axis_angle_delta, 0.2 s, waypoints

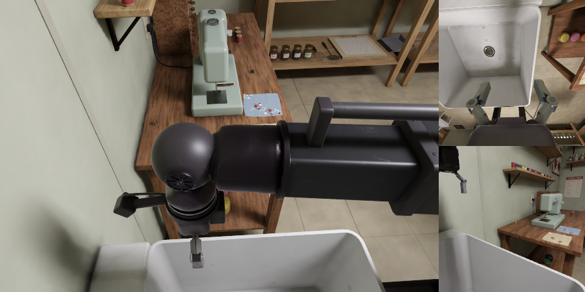R 755 -85 1048, 0 0 -100, 0 -100 0, 70. Camera 725 120 1466, -2 -70 -71, -100 5 -2

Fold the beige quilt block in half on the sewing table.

gripper: 6.0
